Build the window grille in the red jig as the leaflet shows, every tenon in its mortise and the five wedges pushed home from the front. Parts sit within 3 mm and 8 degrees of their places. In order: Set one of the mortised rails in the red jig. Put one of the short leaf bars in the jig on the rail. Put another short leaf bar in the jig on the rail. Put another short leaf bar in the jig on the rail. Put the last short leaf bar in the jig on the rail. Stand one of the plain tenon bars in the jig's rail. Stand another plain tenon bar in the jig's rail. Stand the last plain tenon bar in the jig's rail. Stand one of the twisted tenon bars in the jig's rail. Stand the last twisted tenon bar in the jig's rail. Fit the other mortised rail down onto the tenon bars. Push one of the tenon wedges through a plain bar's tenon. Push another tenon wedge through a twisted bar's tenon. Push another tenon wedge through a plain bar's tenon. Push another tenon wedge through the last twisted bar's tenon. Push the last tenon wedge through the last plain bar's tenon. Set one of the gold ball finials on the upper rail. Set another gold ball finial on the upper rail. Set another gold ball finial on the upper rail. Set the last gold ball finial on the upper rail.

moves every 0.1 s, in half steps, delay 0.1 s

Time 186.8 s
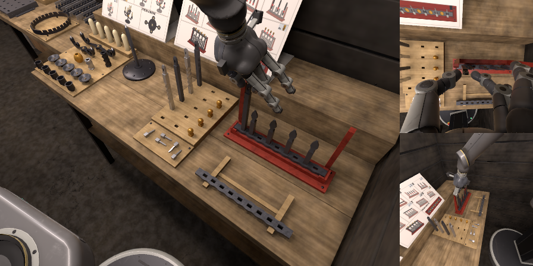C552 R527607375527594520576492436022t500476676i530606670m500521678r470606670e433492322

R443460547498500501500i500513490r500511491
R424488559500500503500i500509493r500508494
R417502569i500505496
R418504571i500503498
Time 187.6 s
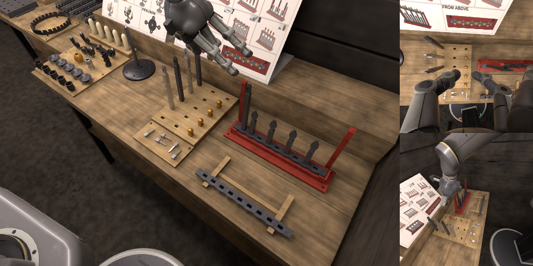C552 R498598398525595520576493435025t500475676i530625657m500523678r470624657e412493324

R421508561
R431512555502500503500
R454524535
R478532514
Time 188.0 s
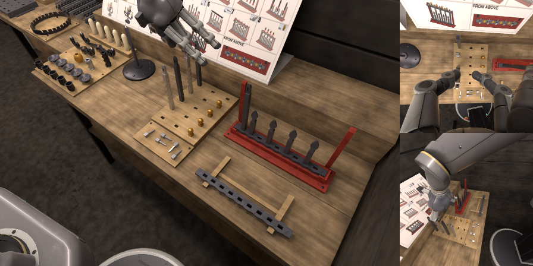C552 R478601413524595521576495435025t500475676i530625657m500523678r470624657e404498328

R494526505
R500516500
hold
hold
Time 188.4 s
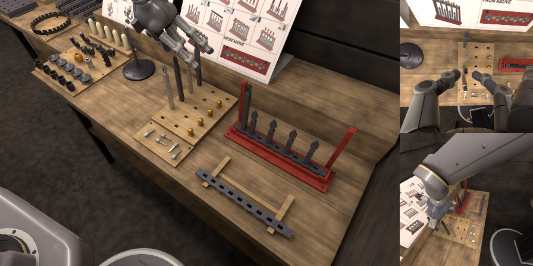C552 R475606415524595521576495435025t500475676i530625657m500523678r470624657e403501330

hold
R502512499500498500500
R502524499497498500500
R502538499
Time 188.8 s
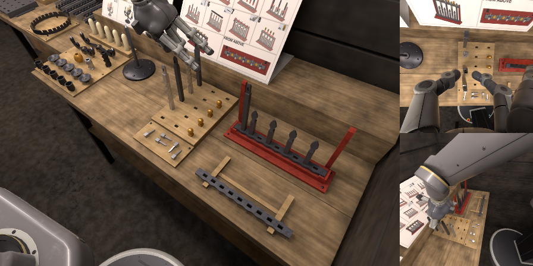C552 R475607415523595521577495436025t500475676i530625657m500523678r470624657e403501330

R500546500
R500546500
R500542500
R502530499
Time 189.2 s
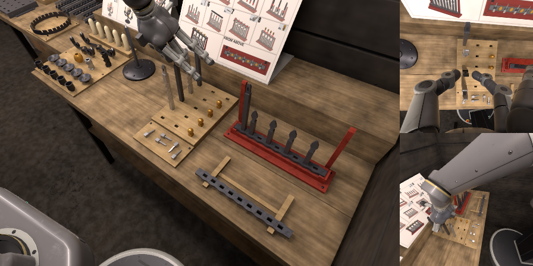C552 R475617415523595520577494436025t500475676i530625657m500523678r470624657e403505334

R500520497t500503500m500496500
R500512497t500504500m500495500
Rt500504500m500495500
R500502500t500504500m500495500
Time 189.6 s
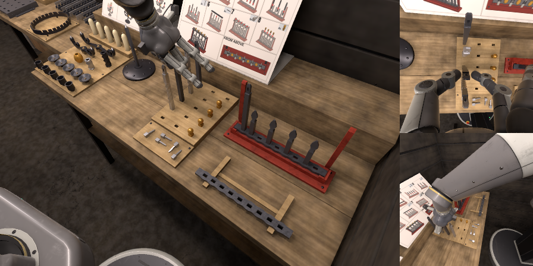C552 R475622415523595520577494436021t500476676i530625657m500520678r470624657e404507336

R500502500t500504500m500495500
Rt500504500m500495500
Rt500504500m500495500
Rt500503499m500493497
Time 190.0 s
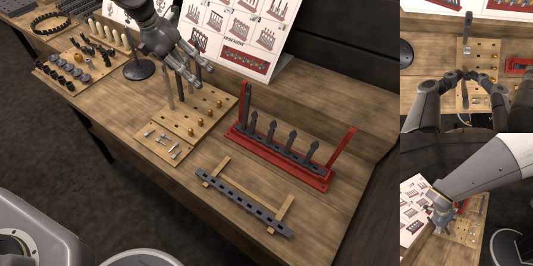C552 R475622415523595520577495436011t500481676i530625657m500515678r470624657e404507336

Rt500512495i500496503m500480490r500496503
R500498500t500521490i500493506m500468482r500493506
R502484499t500523488i500493506m500466480r500493506
R502464499t500523489i500492506m500466481r500492506
R500444500i500492506r500492506
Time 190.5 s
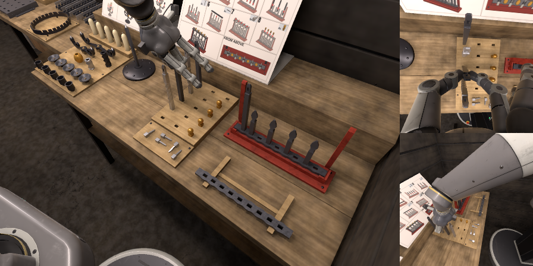C552 R475621415523595520577495436008t500482675i530619662m500513677r470619662e404506335

R502432499i500492506r500492506
R510432490i500492505r500492505
R520442477i500492505r500492505e503472475
R540464454i500492505r500494504e515472473
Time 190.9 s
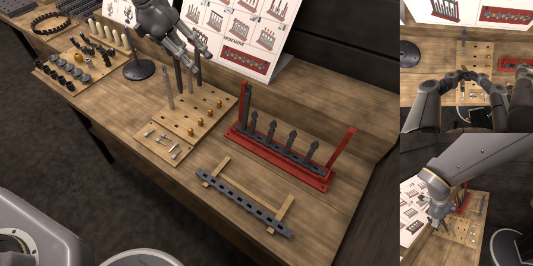C552 R477607413523595520577495436007t500483675i530609669m500513677r470608670e404501330

R554486433i500492505r500493504e527468469
R554496413e528462461
R544496403i500497502r500497501e525458453
R543498401500500500500i500499500r500498501e527460454
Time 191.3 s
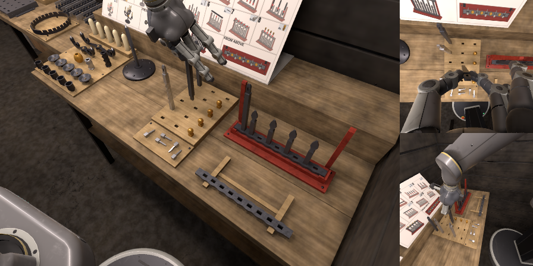C552 R488604397523595520577495436007t500483675i530600675m500513677r470601674e408493323

R552500407r500497501
R567500416
R576498421i500498501r500497501
R578496425i500497501r500497501
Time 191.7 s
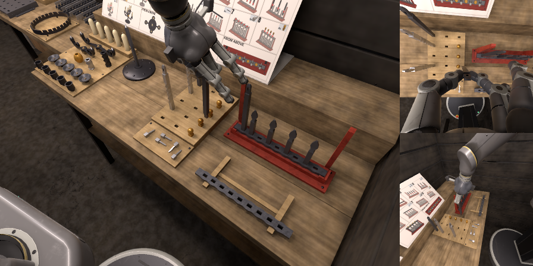C552 R501604378523595521577495436007t500483675i530599674m500513677r470597675e416486314

R577498426
R578498427
R582500429i500498501
R580502431
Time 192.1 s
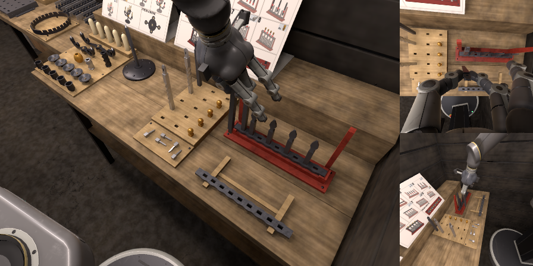C552 R518604362523595521577495436007t500483675i530596676m500513677r470595676e428483310

R580502433
R580502446
R580504466
R576508504
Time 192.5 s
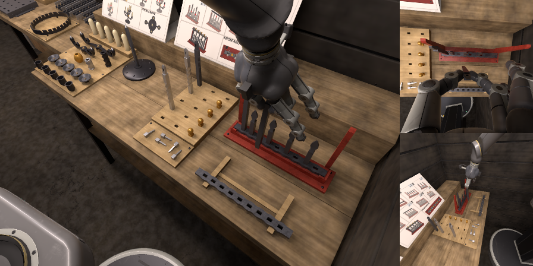C552 R536605349523595520577495436007t500483675i530595676m500513677r470595676e440485309

R570512535
R546520537
R524524525
R507518510
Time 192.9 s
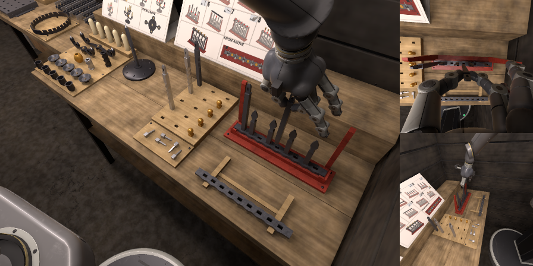C552 R549609355523595520577495436007t500483675i530595676m500513677r470595676e451493316

R498510501
R497504500
R499500498
hold
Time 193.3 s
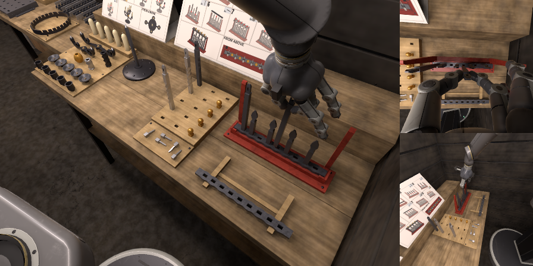C552 R550611355523595520577495436007t500483675i530595676m500513677r470595676e452495318

hold
hold
R501500502
R504504502
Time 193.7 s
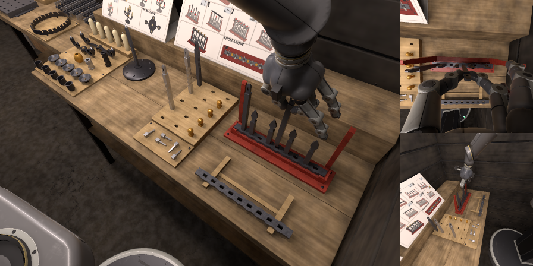C552 R550611355523595520577495436007t500483675i530595676m500513677r470595676e452494318

R507506502502498499500
R507508502
R504508499500500500500
R502510499
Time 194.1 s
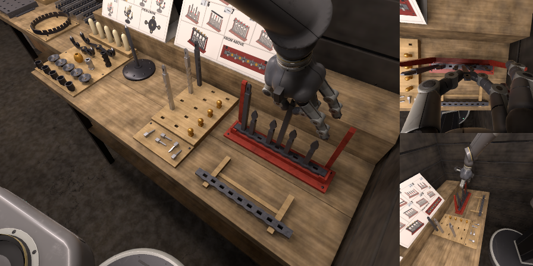C552 R551613356524595521577495437007t500483675i530595676m500513677r470595676e454495318

R500508500
R499508498
R497508500
R497510502499500498500
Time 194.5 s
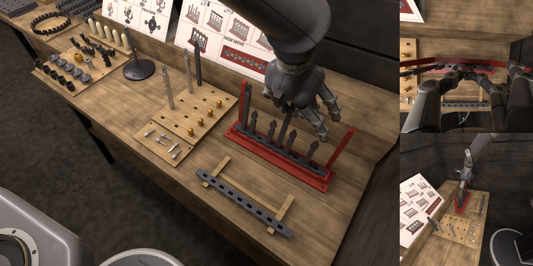C552 R551616356523595521577495437007t500483675i530595676m500513677r470595676e455497319

R497510502
R497510502499500498500
R498508501
R497508500500500497500
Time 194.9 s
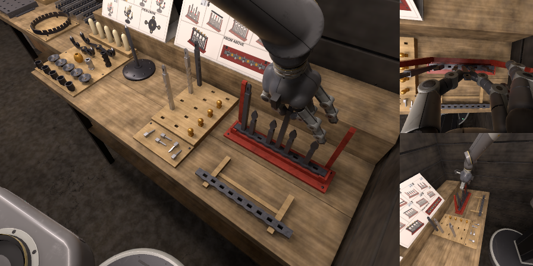C552 R551618356524595520577493437007t500483675i530595676m500513677r470595676e455497320

R497510500
R497508502499500498500
R498504501
R500498500500500500500
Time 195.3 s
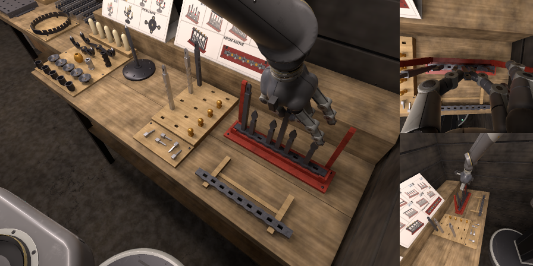C552 R550620356526595519577492437007t500483675i530595676m500513677r470595676e455498321

hold
hold
hold
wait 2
Rt500511496m500481492
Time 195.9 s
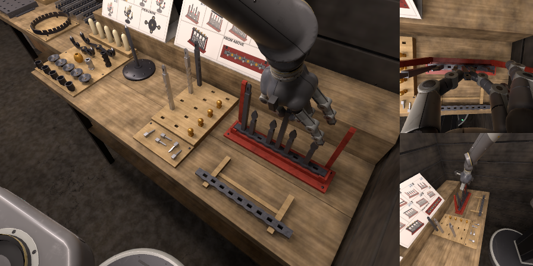C552 R550620356526595520577492437007t500483675i530595676m500513677r470595676e455498321

Rt500499500m500499500
R500496500t500498500m500501500
R500494500t500498500m500502500
R500484500t500497499m500503499
R500470500t500495500i500509496m500507500r500508496
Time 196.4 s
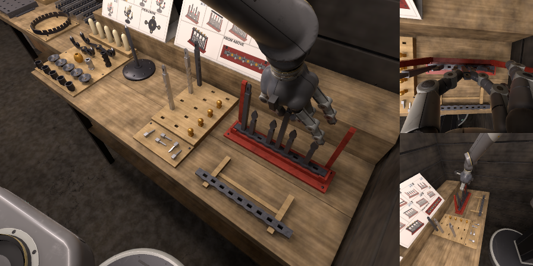C552 R550619356526595520577492437012t500480675i530595676m500515678r470595676e454498321

R498448501t500494500i500517491m500507500r500517491
R496430505t500496501i500521487r500517491
R486428518t500499501i500519487r500516490
R473438534r500514489
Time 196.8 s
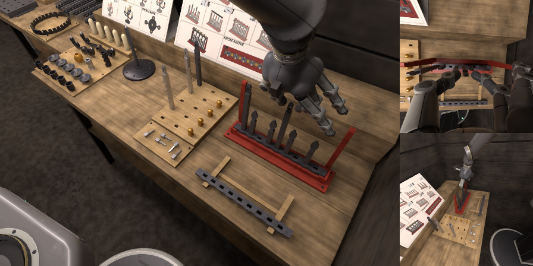C552 R550608357526594520577492437024t500475675i530609669m500522678r470609669e450494318

R457462556i500509493r500511491
R443484574r500508493
R438498583500500503500i500503497
R438502583
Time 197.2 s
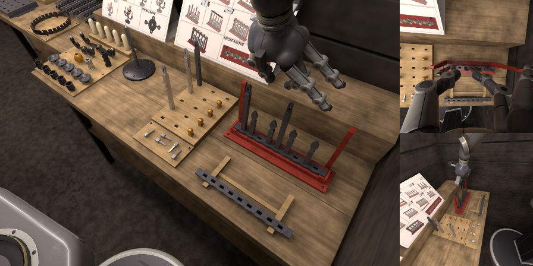C552 R541599368526595520577492437024t500475676i530622659m500523678r470622659e441491319

R439502585i500502498r500501499
R437502586i500504496
R437504589
R438504590
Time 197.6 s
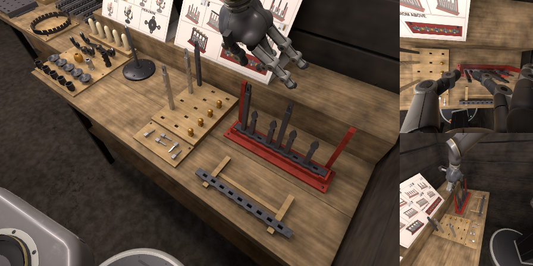C552 R527599387525595520577493437024t500475676i530622660m500523678r470624657e433495325

R440504589503500500500
R440506586
R437504586
R436502587
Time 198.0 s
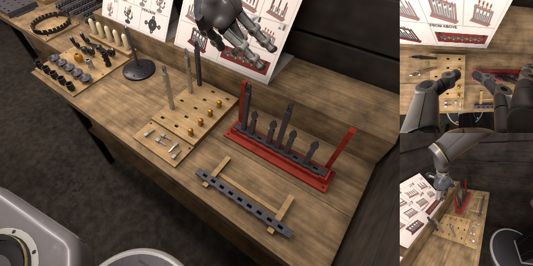C552 R514600406525595520577493436024t500475676i530622660m500523678r470624657e425501333

R437502586501500502500
R441502584
R446506577
R453512567
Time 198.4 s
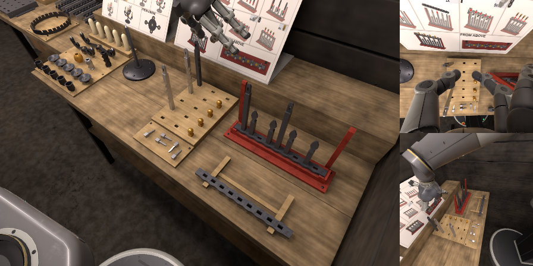C552 R500601425524595520577494436024t500475676i530622660m500523678r470624657e420509340

R467524543e486534521
R485532519
R496526505
R500514500
